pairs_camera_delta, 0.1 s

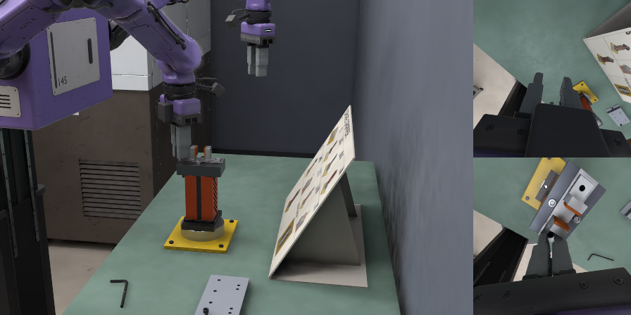R -121 -13 1286, 0 95 31, 57 26 -78, 9. L 54 -228 1537, 0 95 31, 50 27 -82, 28. Base. Camera 593, 0 -95 -31

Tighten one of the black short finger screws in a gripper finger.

R: position x=+0 y=+0 z=+0 rotation rx=+0.0 ry=+1.4 rz=+0.5 grip=-9 | L: position x=+0 y=+0 z=+0 | base forward=+0 left=+0 turn_left=+0.0
